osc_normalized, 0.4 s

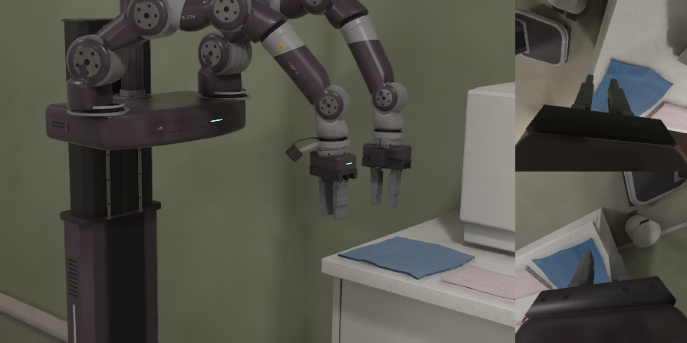R 496 69 1001, 2 5 -100, -97 23 -1, 30. L 511 229 998, 3 -6 -100, 99 14 2, 29. Camera 1507 -1272 1434, -66 72 -21, 74 68 1

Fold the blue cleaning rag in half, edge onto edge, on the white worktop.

[0.102, 0.065, -0.131, 0.013, -0.015, 0.246, 0.37, 0.123, -0.046, -0.110, 0.005, -0.009, -0.266, 0.38]
